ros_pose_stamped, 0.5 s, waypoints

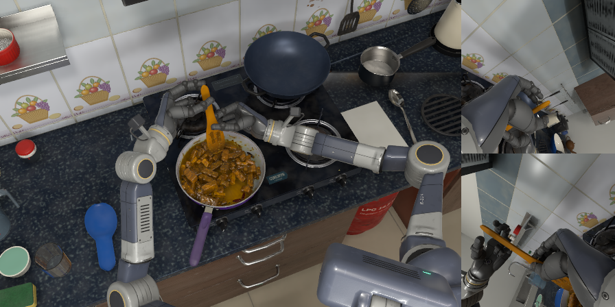R 636 36 365, -4 99 15, 100 3 4, 0, tips 15 37 124, 20 52 126, 3 50 125, -13 48 121, -27 49 109. L 643 52 481, 3 -100 6, -100 -3 9, 34, tips 15 -22 124, 23 -71 126, 6 -71 126, -10 -40 66, -21 -39 60. Base. Camera -46 237 1351, 50 -18 -85, -37 -93 -2
right_pose: {position: {x: 0.6364, y: 0.0362, z: 0.3649}, orientation: {x: -0.443, y: -0.479, z: -0.538, w: 0.534}}
right_gripper: {position: 0.0000}
right_thumb: {thumb_x: 0.0151, thumb_y: 0.0365, thumb_z: 0.1241}
right_index: {index_x: 0.0202, index_y: 0.0516, index_z: 0.1256}
right_middle: {middle_x: 0.0035, middle_y: 0.0500, middle_z: 0.1252}
right_ring: {ring_x: -0.0128, ring_y: 0.0483, ring_z: 0.1212}
right_little: {little_x: -0.0273, little_y: 0.0488, little_z: 0.1087}
left_pose: {position: {x: 0.6431, y: 0.0519, z: 0.4810}, orientation: {x: 0.516, y: -0.453, z: 0.498, w: 0.530}}
left_gripper: {position: 0.0344}
left_thumb: {thumb_x: 0.0152, thumb_y: -0.0217, thumb_z: 0.1245}
left_index: {index_x: 0.0234, index_y: -0.0714, index_z: 0.1260}
left_middle: {middle_x: 0.0060, middle_y: -0.0708, middle_z: 0.1256}
left_ring: {ring_x: -0.0099, ring_y: -0.0400, ring_z: 0.0661}
left_little: {little_x: -0.0211, little_y: -0.0392, little_z: 0.0597}
base: {forward: 0.0000, left: 0.0000, turn_left: 0.000}

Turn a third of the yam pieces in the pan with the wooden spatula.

right_pose: {position: {x: 0.6365, y: 0.0364, z: 0.3650}, orientation: {x: -0.443, y: -0.479, z: -0.538, w: 0.533}}
right_gripper: {position: 0.0005}
right_thumb: {thumb_x: 0.0198, thumb_y: 0.0640, thumb_z: 0.1115}
right_index: {index_x: 0.0192, index_y: 0.0327, index_z: 0.1164}
right_middle: {middle_x: 0.0042, middle_y: 0.0441, middle_z: 0.1224}
right_ring: {ring_x: -0.0125, ring_y: 0.0466, ring_z: 0.1204}
right_little: {little_x: -0.0279, little_y: 0.0482, little_z: 0.1092}
left_pose: {position: {x: 0.6427, y: 0.0533, z: 0.4803}, orientation: {x: 0.516, y: -0.454, z: 0.499, w: 0.529}}
left_gripper: {position: 0.0312}
left_thumb: {thumb_x: 0.0153, thumb_y: -0.0237, thumb_z: 0.1243}
left_index: {index_x: 0.0234, index_y: -0.0703, index_z: 0.1257}
left_middle: {middle_x: 0.0060, middle_y: -0.0699, middle_z: 0.1253}
left_ring: {ring_x: -0.0099, ring_y: -0.0400, ring_z: 0.0659}
left_little: {little_x: -0.0213, little_y: -0.0390, little_z: 0.0597}
